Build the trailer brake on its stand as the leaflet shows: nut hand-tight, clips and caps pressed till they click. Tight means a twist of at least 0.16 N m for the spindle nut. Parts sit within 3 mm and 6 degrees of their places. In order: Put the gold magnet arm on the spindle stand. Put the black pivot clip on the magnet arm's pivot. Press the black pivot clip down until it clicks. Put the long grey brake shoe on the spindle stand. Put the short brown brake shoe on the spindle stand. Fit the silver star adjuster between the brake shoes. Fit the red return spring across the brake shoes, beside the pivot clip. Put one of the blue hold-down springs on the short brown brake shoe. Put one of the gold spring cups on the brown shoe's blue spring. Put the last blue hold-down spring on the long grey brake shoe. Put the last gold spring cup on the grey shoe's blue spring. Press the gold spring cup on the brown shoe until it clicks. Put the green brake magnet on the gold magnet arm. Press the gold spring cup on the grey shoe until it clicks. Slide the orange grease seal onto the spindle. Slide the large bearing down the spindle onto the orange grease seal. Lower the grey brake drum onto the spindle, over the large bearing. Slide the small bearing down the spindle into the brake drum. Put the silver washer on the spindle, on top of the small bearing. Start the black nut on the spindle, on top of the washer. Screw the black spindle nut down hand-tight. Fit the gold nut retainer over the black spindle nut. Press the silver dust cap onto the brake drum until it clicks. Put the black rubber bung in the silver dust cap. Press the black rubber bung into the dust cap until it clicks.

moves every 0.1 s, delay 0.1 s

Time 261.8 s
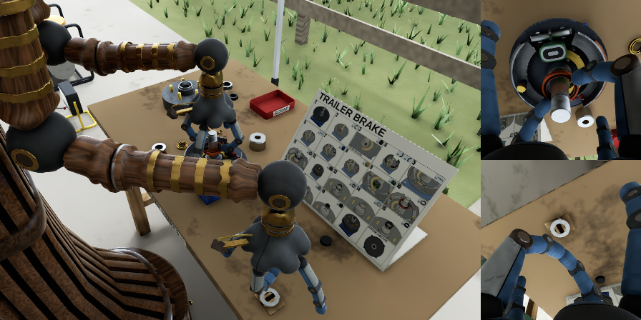C541 R516675353500600500556500583000t500495662i616500677m500508662r385500677e414598373 L480668453497600501406496533049t500534665i618500677m500465664r384500677e379597469

hold
L499501499
hold
hold
L499501500
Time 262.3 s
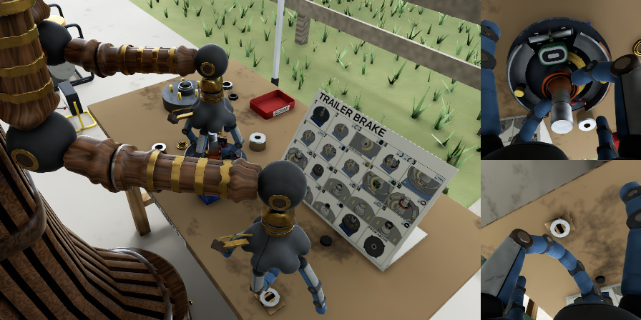C541 R516675353500600500556500583000t500495662i616500677m500508662r385500677e414598373 L480670453497600501406497533049t500534665i618500677m500465664r384500677e379597469

L499503501
L499504501
L499504500
L499503500
L499503500
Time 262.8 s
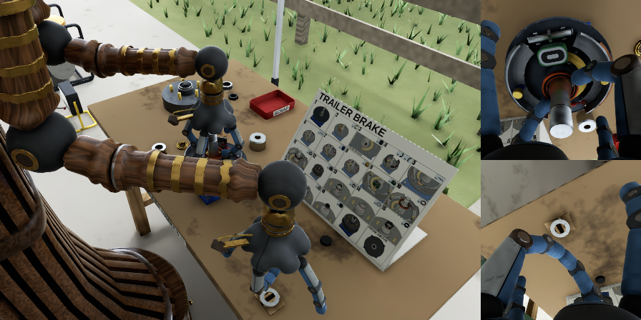C541 R516675353500600500556500583000t500495662i616500677m500508662r385500677e414598373 L480672453497600501406497533049t500534665i618500677m500465664r384500677e379597469

L499503500
L499503500
L499503500
L499503500
L499503499
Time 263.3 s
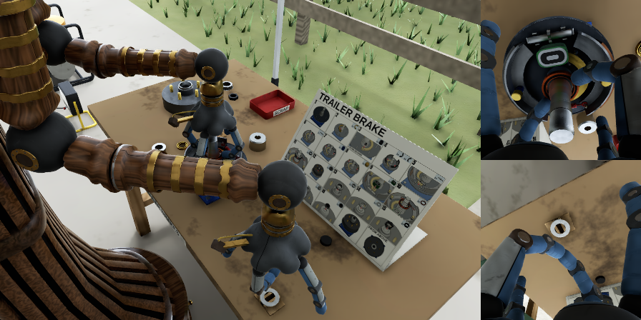C541 R516675353500600500556500583000t500495662i616500677m500508662r385500677e414598373 L480673454497600501406497533049t500534665i618500677m500465664r384500677e380596469

L499503499
L499503500
L499504500
L498504500
L499500500
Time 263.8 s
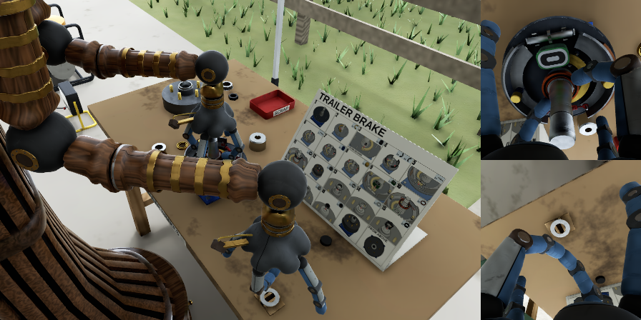C541 R516675353500600500556500583000t500495662i616500677m500508662r385500677e414598373 L480674453497600501406497533049t500534665i618500677m500465664r384500677e380596469

L499500500
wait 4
Lt500496497m500505497
Lt500499499m500502499
Lt500501501m500500501
Lt500501502m500499502
